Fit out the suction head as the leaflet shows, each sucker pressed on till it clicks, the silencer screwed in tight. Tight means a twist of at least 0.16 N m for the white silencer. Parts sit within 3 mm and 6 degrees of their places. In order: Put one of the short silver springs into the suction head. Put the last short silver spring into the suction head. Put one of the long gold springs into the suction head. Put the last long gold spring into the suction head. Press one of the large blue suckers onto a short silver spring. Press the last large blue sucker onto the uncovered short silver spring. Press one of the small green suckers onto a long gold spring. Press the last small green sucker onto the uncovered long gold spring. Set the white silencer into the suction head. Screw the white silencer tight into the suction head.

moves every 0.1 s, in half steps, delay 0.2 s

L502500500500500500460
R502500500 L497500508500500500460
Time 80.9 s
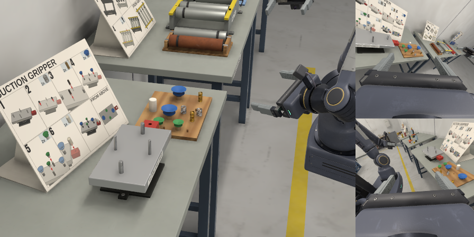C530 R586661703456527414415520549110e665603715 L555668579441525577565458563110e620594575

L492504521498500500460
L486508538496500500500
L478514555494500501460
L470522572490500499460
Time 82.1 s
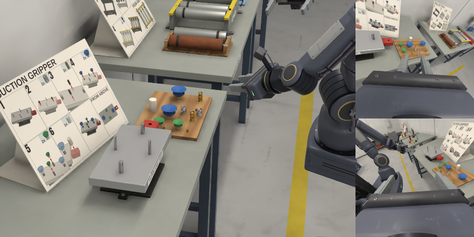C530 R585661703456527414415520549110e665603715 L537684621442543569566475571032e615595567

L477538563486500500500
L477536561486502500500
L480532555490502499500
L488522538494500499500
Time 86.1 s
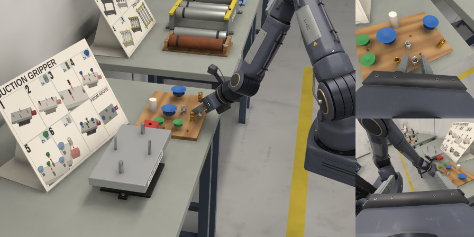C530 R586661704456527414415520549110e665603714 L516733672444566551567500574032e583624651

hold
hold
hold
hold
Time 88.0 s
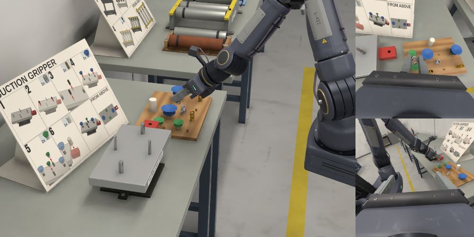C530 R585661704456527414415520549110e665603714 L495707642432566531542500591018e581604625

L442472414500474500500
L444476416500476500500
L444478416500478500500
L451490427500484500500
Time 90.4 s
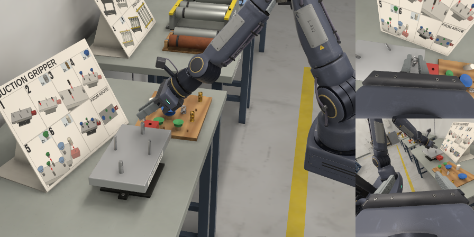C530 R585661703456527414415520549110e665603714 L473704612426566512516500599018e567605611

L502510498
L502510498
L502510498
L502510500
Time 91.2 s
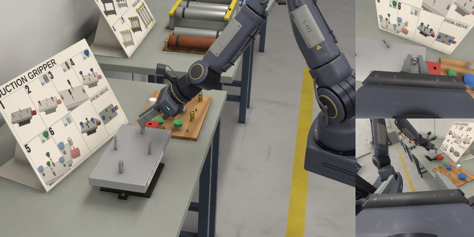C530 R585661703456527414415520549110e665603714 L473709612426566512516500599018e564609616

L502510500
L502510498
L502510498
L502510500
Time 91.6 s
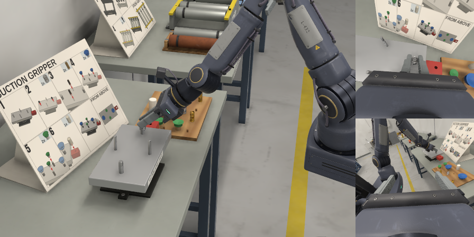C530 R585661703456527414415520549110e665603714 L473711612426566512516500599018e562611618

L502510500
L502510498
L502508498
hold
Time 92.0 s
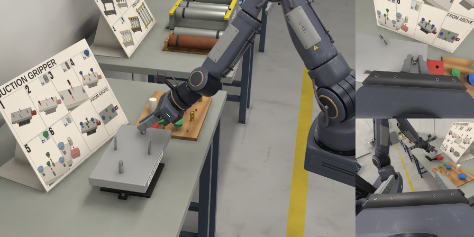C530 R585661703456527414415520549110e665603714 L473714612426566512516500599018e561612620

hold
L502498500500500500510
hold
hold
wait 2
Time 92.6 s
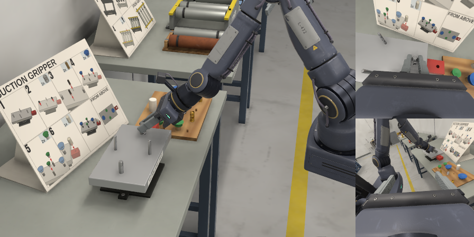C530 R585661703456527414415520549110e665603714 L473714612426566512516500599023e561613621

hold
hold
L500486498
L502470500
L504452504500502500500
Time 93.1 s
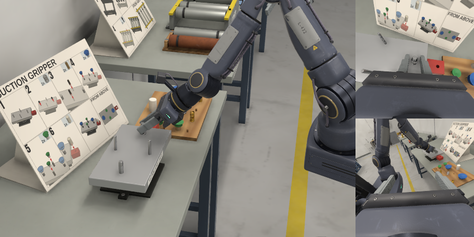C530 R585661703456527414415520549110e665603714 L473714612426566512516500599028e561612620

L510442513500504500500
L523450540500510500500
L540466570500518500504
L549484587500524500500
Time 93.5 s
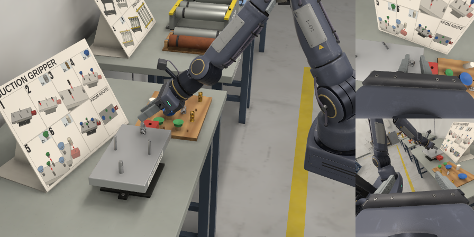C530 R585661703456527414415520549110e665603714 L475703616426566515520500598028e569604612

L549498589500526500500
L549508591500526502500
L551514589502526502500
L551520591502528500500
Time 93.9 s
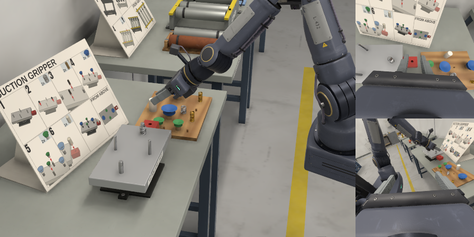C530 R585661703456527414415520549110e665603715 L486702635430565528538500593032e576602616

L549524589500528500500
L547528587500526500500
L545532587502526500500
L540538584502526502500
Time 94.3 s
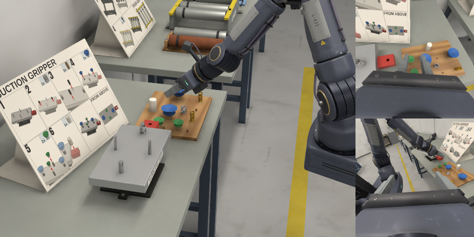C530 R585661703456527414415520549110e665603714 L496707655437565542556500583032e579605625

L536544580500526502500
L526546563500518500500
L515544545500510500500
L505534526
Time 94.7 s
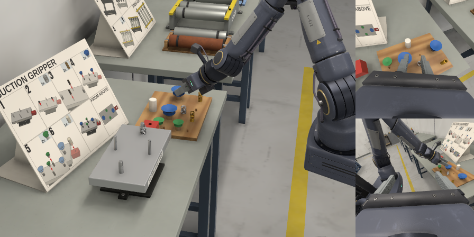C530 R585661704456527414415520549110e665603714 L504717672445565553569500572032e578613637

L501526512502502500500
L500514500
hold
L500498498
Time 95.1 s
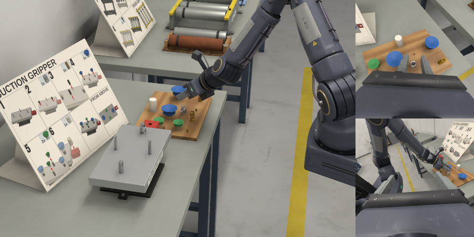C530 R585661704456527414415520549110e665603714 L504723676446565554571500571032e577618643

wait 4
L500496496
hold
hold
L502500498
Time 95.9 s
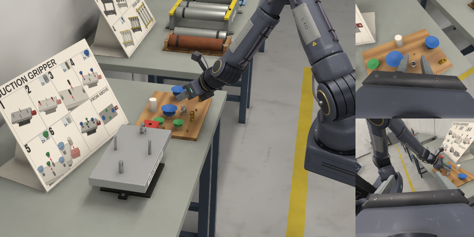C530 R585661704456527414415520549110e665603714 L504723676446565554571500571032e577618643

hold
L502506498
L500516498
L500526500
L500536500
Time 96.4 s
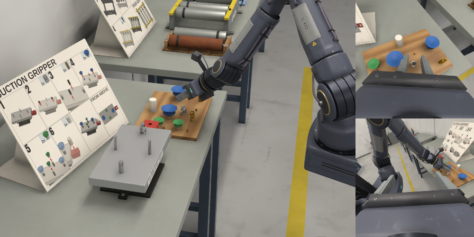C530 R586661704456527414415520549110e665603714 L504724676446565554571500571032e576620644

L502536498
L502528498
L502516498
hold
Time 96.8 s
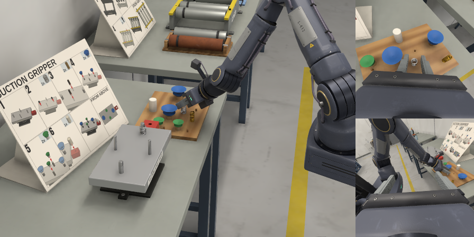C530 R585661704456527414415520549110e665603714 L504731676446565554571500571032e574626649

L502500498
L502500498500500500481
hold
hold
L500498498
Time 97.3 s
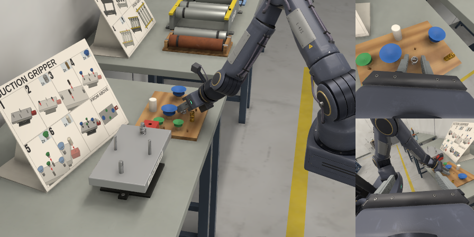C530 R585661704456527414415520549110e665603714 L504733676446565554571500571031e574627650

hold
hold
L502498498500500500492
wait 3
L500484498
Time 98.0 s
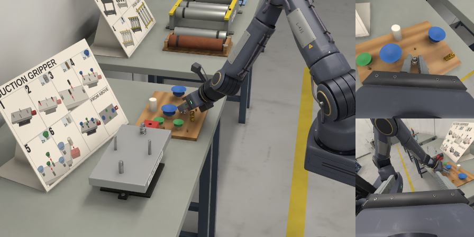C530 R585661704456527414415520549110e665603714 L504733676446565554571500571018e574627649

L500466496
L496446486
L491436473500496500500
L479438444500488500500
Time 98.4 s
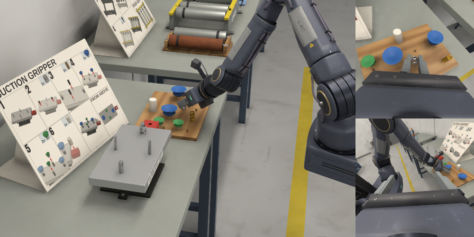C530 R585661704456527414415520549110e665603714 L504726675446565554571500571018e575621645

L468446417500480500500
L462456402500474500500
L459462396500472500500
L459466394500472502500
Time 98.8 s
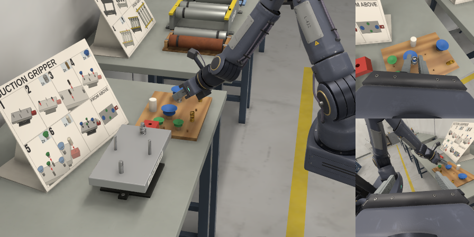C530 R585661704456527414415520549110e665603714 L497714660439565546561500580018e575610632

L459470394500472502500
L461474394500472500500
L461476396500472500500
L461476392500470500500
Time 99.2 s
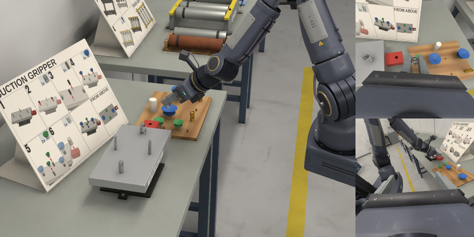C530 R585661704456527414415520549110e665603714 L489708637431564533543500590018e574606622

L461478394500472500500
L461480390500472500500
L461482394500472500500
L463482396498472500500
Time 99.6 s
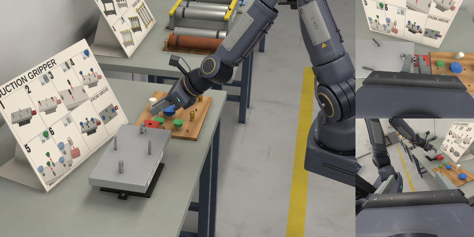C530 R585661703456527414415520549110e665603714 L480703613426565517522500597018e570603612

L463482392498470500500
L463486394500470502500
L463488392500472502500
L463492392500474500500
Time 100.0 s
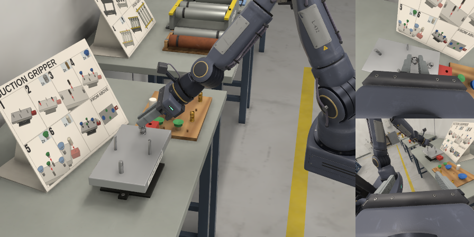C530 R585661703456527414415520549110e665603714 L471700590424564500501500600018e566604604

L465494393500476500500
L469502407500482500500
L475510428500490500500
L487518455
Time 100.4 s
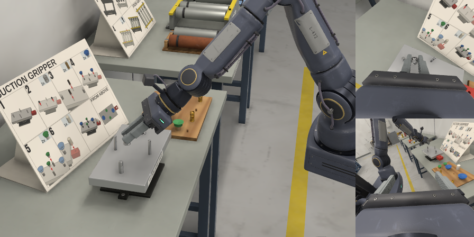C530 R585661703456527414415520549110e665603714 L463700568425565488484500599018e560606594

L496522484
L502514498
hold
hold
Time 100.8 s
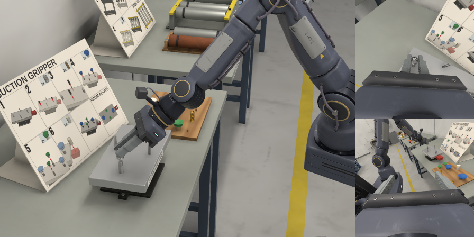C530 R585661703456527414415520549110e665603714 L461704562425565486482500598018e555610593

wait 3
L502500502
hold
hold
L504498500
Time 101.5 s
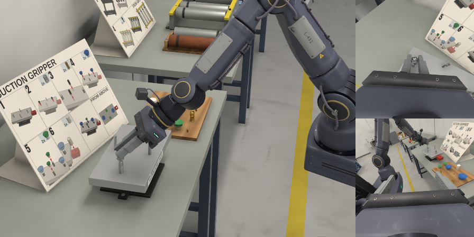C530 R585661703456527414415520549110e665603714 L461704563425565486482500598018e555610593

hold
hold
hold
L502502498
L502506498
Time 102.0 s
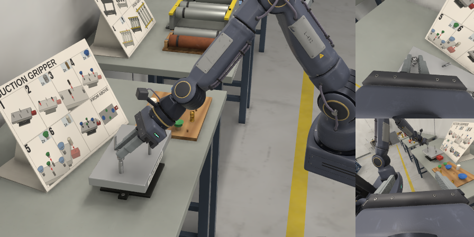C530 R585661703456527414415520549110e665603714 L461704563425565486482500598018e555610593

L502508498
L504508500
L504510500
L502510500
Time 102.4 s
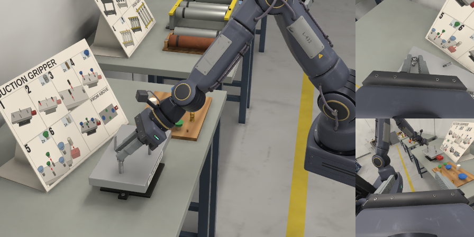C530 R585661703456527414415520549110e665603714 L462706562425565486482500598018e554611595

L502510500
L502508500
L502510500
L502510500
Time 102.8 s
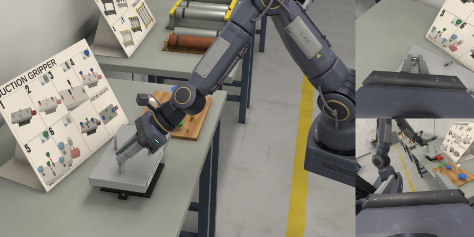C530 R585661703456527414415520549110e665603714 L461708563425565486482500598018e552613596

L502510500
L502510498
L502510498
L502508500
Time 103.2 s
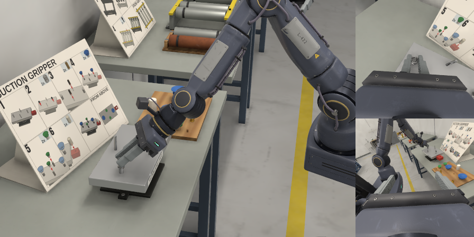C530 R585661703456527414415520549110e665603714 L461711562425565486482500598018e550615598

L502510500
L502510500
L502510500
hold
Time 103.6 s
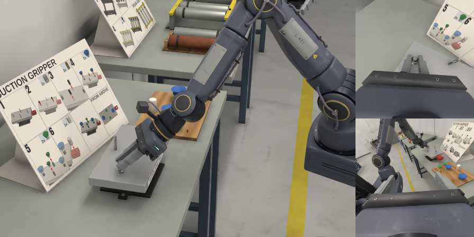C530 R585661703456527414415520549110e665603714 L461714562425565486482500598018e548617599

hold
hold
L502500500500500500510
hold
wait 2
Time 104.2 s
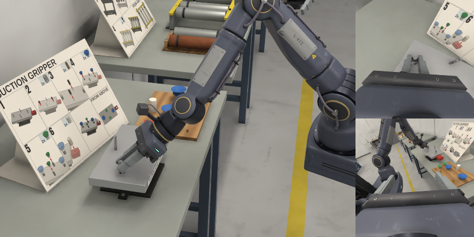C530 R585661703456527414415520549110e665603714 L461715562425565486482500598018e547617600

L502498500
hold
L502492500
L502478500
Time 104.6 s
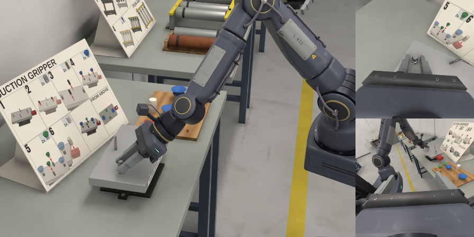C530 R585661703456527414415520549110e665603714 L462715562425565486482500598028e547617600

L505462505
L510446515500502500500
L518446536500506500500
L530460567500512502500
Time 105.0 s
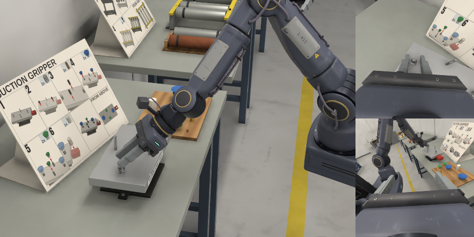C530 R585661703456527414415520549110e665603714 L462707564425565487483500598028e553612597

L541480592500518500500
L544492600500522500500
L544498603500524500500
L544502601500524500500
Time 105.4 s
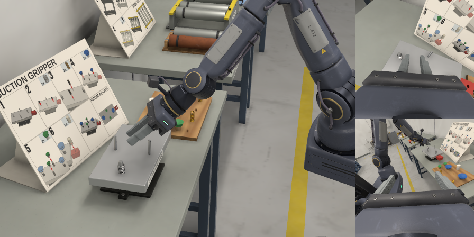C530 R585661703456527414415520549110e665603715 L470702582424564496495500600028e563605602

L544504600500524500500
L546506601500526500500
L546508603500526500500
L544510601502526500500
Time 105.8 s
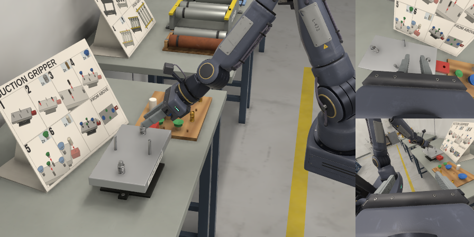C530 R585661703456527414415520549110e665603714 L480703605424564510514501599028e571603612

L546512599502526500500
L546512601500526500500
L546512601500526500500e522506534
L546512601500526500500e518508532
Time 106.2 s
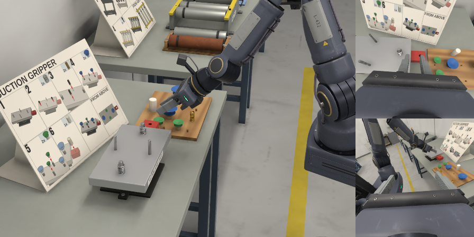C530 R585661703456527414415520549110e665603714 L489705627428564525533500594028e577604620

L546514601502526500500e518510536
L544516598502526500500e519514538
L546516599500526500500e519516538
L546516601500526502500e517516538
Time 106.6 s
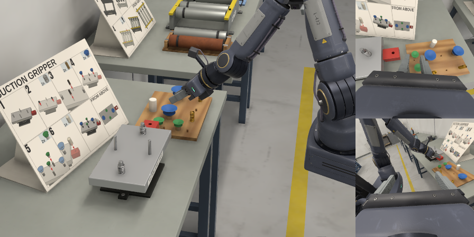C530 R585661704456527414415520549110e665603714 L499709649434564539550500586028e581606628

L546518599502526500500e515518539
L546520597502526500500e512522537
L544520598500524500500
L544522598500524500500
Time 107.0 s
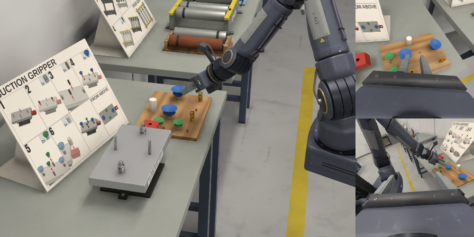C530 R585661704456527414415520549110e665603714 L509713672442564551566500575028e585610637

L541526592500520500500
L533526579502514500500
L523526560502508500500
L512524535
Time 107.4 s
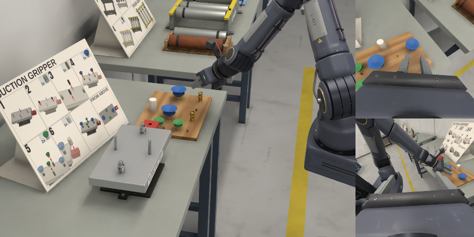C530 R585661704456527414415520549110e665603714 L517719692450564559576500565028e588616646

L506518515
L502508504
L500502498
hold
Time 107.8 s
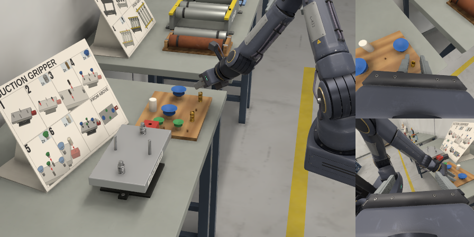C530 R586661704456527414415520549110e665603714 L519723697451564559577500564028e590620650

hold
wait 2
L500496496
L499496494
hold
